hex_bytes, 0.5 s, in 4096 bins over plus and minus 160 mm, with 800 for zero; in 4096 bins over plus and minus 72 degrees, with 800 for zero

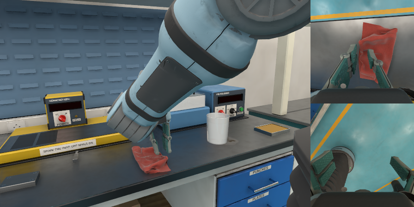R 834 160 411, 0 100 0, 93 0 -37, 120. L 10 284 620, 12 99 4, -93 13 -34, 25. Camera 339, -1 21 98, 100 4 0

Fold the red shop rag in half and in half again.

8007FF8008008008000007FE82B9447FE7FD804C33
